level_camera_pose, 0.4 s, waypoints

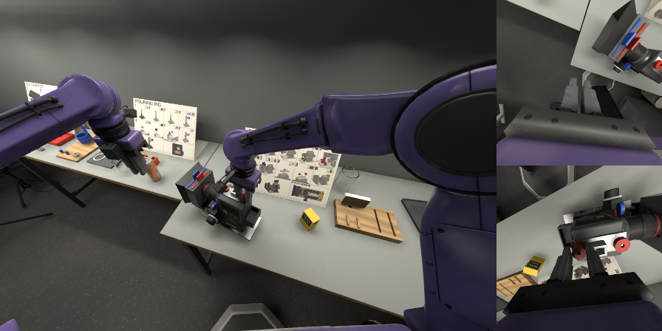R -14 462 318, 0 100 0, -87 0 49, 29. L -317 352 335, 0 100 0, 99 0 -13, 12. Base. Camera 1537, 0 71 70, 100 0 0
R497616329500600500413500549029 L421588334500600500599500487012 B500500500

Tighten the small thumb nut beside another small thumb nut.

R496611329500600500400500492033
